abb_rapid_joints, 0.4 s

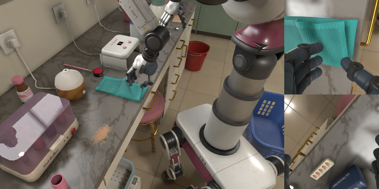R joints 107 -15 26 68 -32 -43 -44, 549 18 915, 0 0 -100, 0 100 0, 126, tips 0 -75 145, 23 74 147, 0 74 147, -23 74 147. L joints 103 31 4 141 17 60 1, 266 338 851, 23 22 -95, -69 -65 -32, 28, tips 0 23 145, 23 -22 147, 0 -22 147, -23 -22 147. Torso joints 310. Camera -343 584 1403, 66 -29 -69, -40 -92 0
T_ROB_R: MoveAbsJ [106.7,-14.8,26.2,68.5,-31.6,-43.2,-44.2], vmax, fine, tool0;
T_ROB_R: g_MoveTo 126.1;
T_ROB_R: Set_thumb [0.0,-75.3,145.1];
T_ROB_R: Set_index [23.0,73.6,146.7];
T_ROB_R: Set_middle [0.0,73.6,146.7];
T_ROB_R: Set_ring [-23.0,73.6,146.7];
T_ROB_L: MoveAbsJ [102.9,30.7,3.7,141.0,16.5,59.6,1.3], vmax, fine, tool0;
T_ROB_L: g_MoveTo 27.7;
T_ROB_L: Set_thumb [0.0,23.5,145.0];
T_ROB_L: Set_index [23.0,-21.6,146.8];
T_ROB_L: Set_middle [0.0,-21.9,147.1];
T_ROB_L: Set_ring [-23.0,-22.0,146.7];
Set_torso [309.9];

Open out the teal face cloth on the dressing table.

T_ROB_L: MoveAbsJ [114.9,25.8,-7.9,136.5,5.2,34.2,-15.0], vmax, fine, tool0;
T_ROB_L: g_MoveTo 27.5;
T_ROB_L: Set_thumb [0.0,23.2,144.4];
T_ROB_L: Set_index [23.0,-21.7,146.7];
T_ROB_L: Set_middle [0.0,-22.1,147.1];
T_ROB_L: Set_ring [-23.0,-22.1,146.7];
